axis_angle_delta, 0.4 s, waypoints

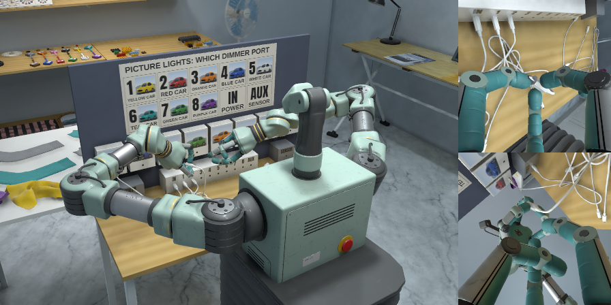R 500 -15 210, 37 82 -45, -90 20 -37, 29, tips 0 28 103, 16 10 147, -17 10 146. L 542 56 167, 26 -65 -71, 26 -66 70, 13, tips 0 16 132, 13 -6 132, -12 -7 132. Base. Camera -667 623 924, 76 -45 -47, -51 -86 0

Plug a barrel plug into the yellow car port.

right position: 3.5 5.3 -3.2; rotation: 0.28 -0.75 0.60 13.3; gripper: 2.9; thumb: 0.0 0.0 -0.1; index: 0.0 0.0 0.0; middle: 0.0 0.0 0.0
left position: 0.0 0.0 0.0; rotation: 0.31 0.95 -0.02 0.1; gripper: 0.0; thumb: 0.0 -0.3 -0.2; index: -0.1 0.1 -0.1; middle: 0.2 0.4 -0.2
base: 0.0 0.0 0.0
